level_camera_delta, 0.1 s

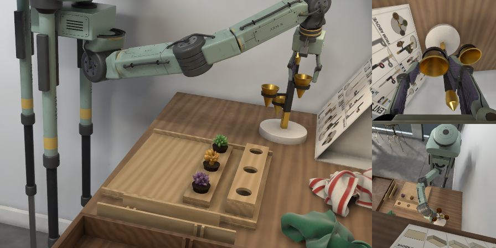R 398 382 1378, 13 94 32, -93 0 38, 58. Base. Camera 619, 3 39 92, 100 -9 0

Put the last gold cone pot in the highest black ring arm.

R499502500500500500496 B500500500
